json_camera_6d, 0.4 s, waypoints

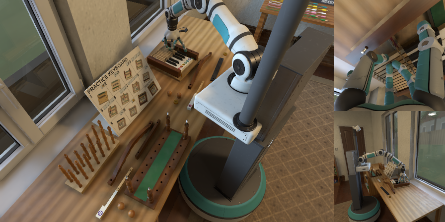R 36 -436 1572, 1 64 77, -59 63 -51, 13, tips 0 -15 146, 92 -30 144, 9 12 146, -8 11 145, -101 -33 139. Base. Camera 1017, 0 -63 -77
{"arm": {"position": [0.036, -0.436, 1.572], "rotation": [0.804, 0.453, -0.386, -0.595, 0.625, -0.506], "gripper": 0.013, "thumb": [0.000, -0.015, 0.146], "index": [0.092, -0.030, 0.144], "middle": [0.009, 0.012, 0.146], "ring": [-0.008, 0.011, 0.145], "little": [-0.101, -0.033, 0.139]}, "base": [0.000, 0.000, 0.000]}

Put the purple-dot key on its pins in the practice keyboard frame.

{"arm": {"position": [0.035, -0.451, 1.552], "rotation": [0.804, 0.453, -0.386, -0.595, 0.625, -0.506], "gripper": 0.025, "thumb": [0.000, -0.020, 0.147], "index": [0.111, -0.036, 0.130], "middle": [0.012, 0.017, 0.147], "ring": [-0.012, 0.017, 0.146], "little": [-0.112, -0.036, 0.131]}, "base": [0.000, 0.000, 0.000]}
